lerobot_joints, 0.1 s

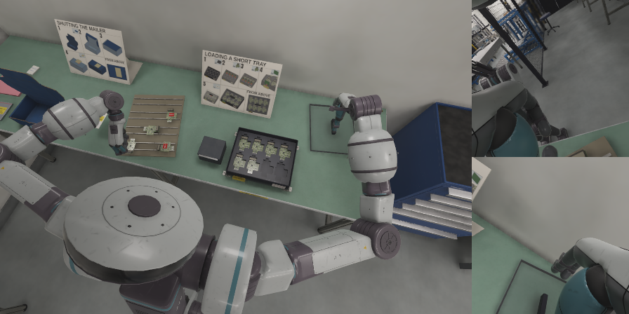R joints 81 63 -36 95 63 -79 21, 787 -483 238, 0 0 -100, 100 0 0, 119, tips 21 -14 152, 30 130 154, 6 130 155. L joints 119 81 -104 110 114 -105 -134, 457 479 92, 0 -2 -100, 96 27 0, 6, tips 25 -39 134, 27 -77 135, 9 -54 92. Torso joints 452. Base. Camera 103 -201 1112, 39 11 -91, 25 -97 -1
{"right_j1.pos": 81.4, "right_j2.pos": 63.0, "right_j3.pos": -35.9, "right_j4.pos": 95.4, "right_j5.pos": 62.6, "right_j6.pos": -78.5, "right_j7.pos": 20.8, "right_grip.pos": 100, "right_thumb_x.pos": 21.3, "right_thumb_y.pos": -13.6, "right_thumb_z.pos": 151.9, "right_index_x.pos": 29.9, "right_index_y.pos": 129.6, "right_index_z.pos": 153.6, "right_middle_x.pos": 5.8, "right_middle_y.pos": 130.3, "right_middle_z.pos": 154.5, "left_j1.pos": 118.7, "left_j2.pos": 80.6, "left_j3.pos": -104.2, "left_j4.pos": 110.2, "left_j5.pos": 113.6, "left_j6.pos": -104.8, "left_j7.pos": -134.0, "left_grip.pos": 5, "left_thumb_x.pos": 24.6, "left_thumb_y.pos": -39.5, "left_thumb_z.pos": 133.6, "left_index_x.pos": 26.7, "left_index_y.pos": -77.2, "left_index_z.pos": 135.5, "left_middle_x.pos": 8.8, "left_middle_y.pos": -54.0, "left_middle_z.pos": 92.3, "t1.pos": 451.8, "forward.pos": 0.0, "left.pos": 0.0, "turn_left.pos": 0.0}

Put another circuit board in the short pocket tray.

{"right_j1.pos": 81.4, "right_j2.pos": 63.0, "right_j3.pos": -35.9, "right_j4.pos": 95.4, "right_j5.pos": 62.6, "right_j6.pos": -78.5, "right_j7.pos": 20.8, "right_grip.pos": 100, "right_thumb_x.pos": 21.2, "right_thumb_y.pos": -13.5, "right_thumb_z.pos": 151.9, "right_index_x.pos": 30.0, "right_index_y.pos": 129.5, "right_index_z.pos": 153.6, "right_middle_x.pos": 5.7, "right_middle_y.pos": 130.2, "right_middle_z.pos": 154.5, "left_j1.pos": 116.8, "left_j2.pos": 80.8, "left_j3.pos": -104.6, "left_j4.pos": 108.6, "left_j5.pos": 111.1, "left_j6.pos": -103.5, "left_j7.pos": -135.8, "left_grip.pos": 5, "left_thumb_x.pos": 24.7, "left_thumb_y.pos": -39.5, "left_thumb_z.pos": 133.6, "left_index_x.pos": 26.7, "left_index_y.pos": -77.2, "left_index_z.pos": 135.4, "left_middle_x.pos": 8.8, "left_middle_y.pos": -54.0, "left_middle_z.pos": 92.1, "t1.pos": 451.8, "forward.pos": 0.1, "left.pos": 0.0, "turn_left.pos": 0.0}
